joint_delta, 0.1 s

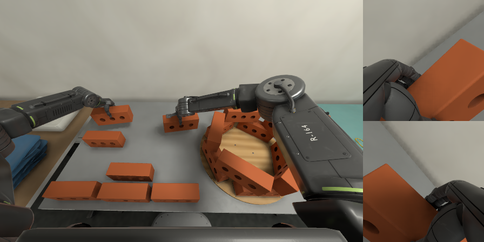R joints 95 12 -121 84 54 -47 84, 596 14 148, 2 1 -100, 98 20 2, 54, tips 12 4 105, 17 70 105, 3 70 105, -11 70 102, -23 70 92. L joints 88 56 -108 71 77 -39 33, 636 406 163, -3 -1 -100, -99 -11 3, 54, tips 13 -7 105, 18 -74 106, 3 -73 105, -11 -73 102, -23 -73 91. Torso joints 730. Base. Head 0 49. Camera 133 2 659, 66 0 -75, 0 -100 0

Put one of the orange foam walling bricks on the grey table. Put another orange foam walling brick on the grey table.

R411464542423438438556485t501541491i499476495m500490498r501493499l500499500 L440522504436640578281485t501458487i499521497m501516497r501508500l500502501 T501 B500500500
